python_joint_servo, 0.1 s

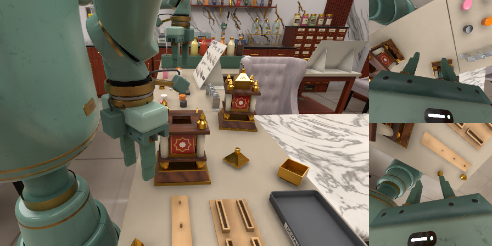R joints 103 33 -129 137 -130 72 43, 268 -146 160, 0 0 -100, 68 -73 0, 44. L joints 72 72 -71 122 121 -112 51, 364 332 250, 0 0 -100, 57 82 0, 54. Torso joints 456. Base. Camera 325 -437 386, 7 89 -44, 100 -7 2
right.servo_j([1.791, 0.576, -2.253, 2.386, -2.269, 1.252, 0.759])
right.gripper.move(0.044)
left.servo_j([1.251, 1.263, -1.248, 2.137, 2.105, -1.957, 0.882])
left.gripper.move(0.054)
torso.move(0.456)
base.move(0.000, 0.000, 0.000)

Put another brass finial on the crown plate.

right.servo_j([1.751, 0.652, -2.326, 2.390, -2.366, 1.224, 0.589])
left.servo_j([1.256, 1.264, -1.247, 2.139, 2.112, -1.963, 0.887])
torso.move(0.454)
